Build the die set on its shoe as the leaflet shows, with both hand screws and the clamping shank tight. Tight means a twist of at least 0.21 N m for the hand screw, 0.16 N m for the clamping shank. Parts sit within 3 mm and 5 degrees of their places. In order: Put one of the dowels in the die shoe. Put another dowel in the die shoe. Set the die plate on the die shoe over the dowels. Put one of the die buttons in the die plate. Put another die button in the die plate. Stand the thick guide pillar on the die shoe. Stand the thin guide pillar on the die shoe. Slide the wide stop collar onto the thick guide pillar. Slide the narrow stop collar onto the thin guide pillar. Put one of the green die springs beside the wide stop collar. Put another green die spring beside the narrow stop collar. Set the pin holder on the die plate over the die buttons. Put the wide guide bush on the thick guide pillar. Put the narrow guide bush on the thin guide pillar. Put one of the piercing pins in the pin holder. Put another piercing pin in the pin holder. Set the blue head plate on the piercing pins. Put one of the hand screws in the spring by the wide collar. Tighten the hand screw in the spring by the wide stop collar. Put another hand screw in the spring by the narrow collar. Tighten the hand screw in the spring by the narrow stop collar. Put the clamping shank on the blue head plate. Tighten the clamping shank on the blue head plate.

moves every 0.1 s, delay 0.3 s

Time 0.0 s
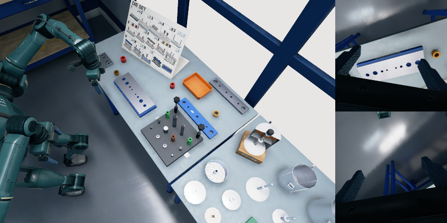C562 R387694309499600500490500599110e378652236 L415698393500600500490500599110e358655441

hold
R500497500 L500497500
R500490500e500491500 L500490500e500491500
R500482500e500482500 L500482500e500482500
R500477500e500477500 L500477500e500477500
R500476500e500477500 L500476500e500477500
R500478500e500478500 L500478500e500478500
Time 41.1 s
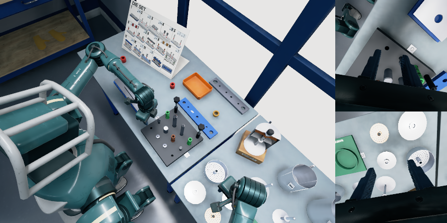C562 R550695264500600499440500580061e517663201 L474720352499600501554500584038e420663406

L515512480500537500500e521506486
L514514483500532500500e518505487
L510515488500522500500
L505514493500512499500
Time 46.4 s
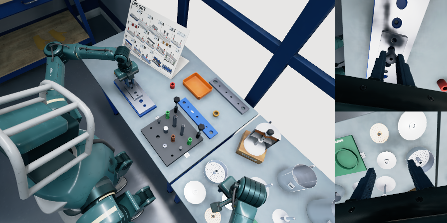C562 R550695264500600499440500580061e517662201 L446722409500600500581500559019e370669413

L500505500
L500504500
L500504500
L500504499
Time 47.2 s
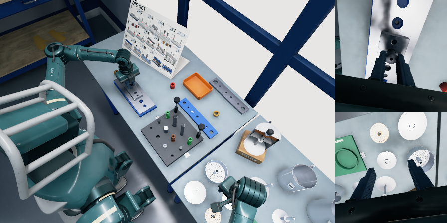C562 R550695264500600499440500580061e517662201 L446726409500600500581500559019e371671413

L500505500
L500505500
L500505500
L500505500
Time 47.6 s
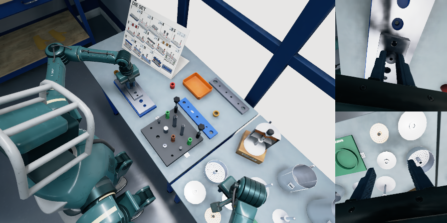C562 R550695264500600499440500580061e517662201 L446728409500600500581500559019e371671413

L500505500
hold
hold
L500500501
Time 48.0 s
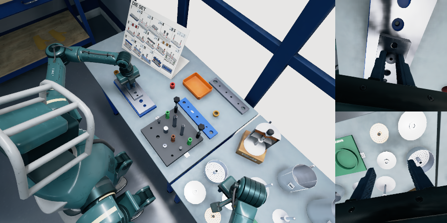C562 R550695263500600500440500580061e517662201 L446730409500600500581500559019e371672413

hold
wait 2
L500501500500500500514
hold
hold
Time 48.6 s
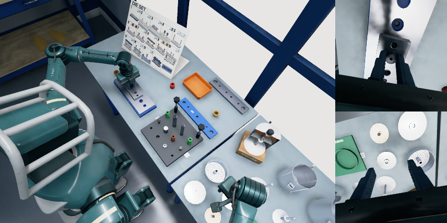C562 R550695263500600499440500580061e517663200 L446730409500600500581500559019e371672413

L500500500
hold
hold
L500495500
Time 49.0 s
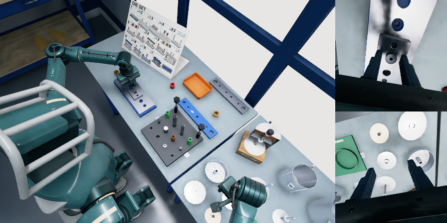C562 R550695264500600499440500580061e517662201 L446730409500600500581500559033e371672413

L500489498500500500505
L500484492500501500500
L500484484500502500500
L503487467501505500500
L506492451500508500500
L510497442500509500500
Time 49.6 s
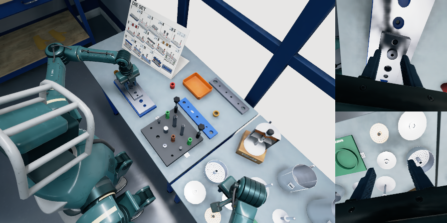C562 R550695264500600499440500580061e517662201 L446725407500600500582500558038e371670413

L515500438500510500500e539493503
L520502438499510500500
L524503440499510500500
L528506441499509500500
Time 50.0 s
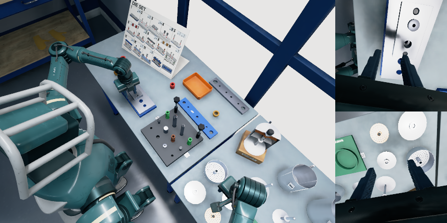C562 R550695264500600499440500580061e517662201 L448722389500600500587500550038e377670414

L531506443500509500500
L535506446500509500500
L539507448499510500500e564500471
L542508451499510500500
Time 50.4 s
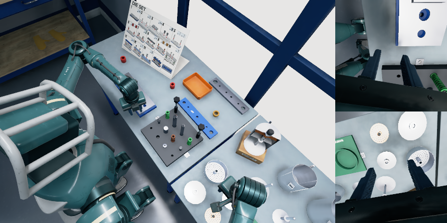C562 R550695264500600499440500580061e517663201 L460724360500600500594500535038e409668411

L544507455500510499500
L544507461500509499500
L541506469499508499500
L531505480499506499500
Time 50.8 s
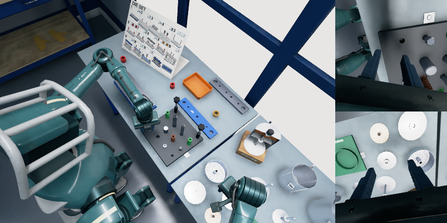C562 R550695264500600499440500580061e517663201 L474727341499600500597501523038e430669401

L520503489
L510501496500501499500
hold
hold
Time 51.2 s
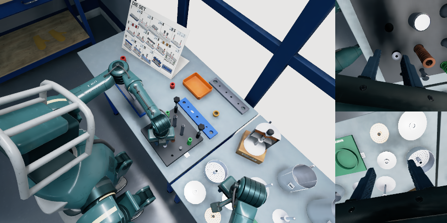C562 R550695264500600499440500580061e517663201 L491729327499600500599501512038e445671387

hold
hold
hold
L500500501
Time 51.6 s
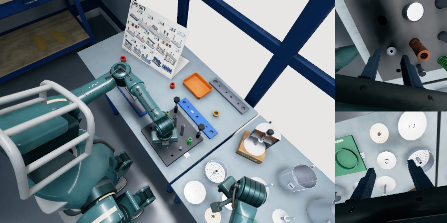C562 R550695264500600499440500580061e517663201 L493730325500600500599500511038e447671385

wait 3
L500507501
L500513501
L500515500
L500513500
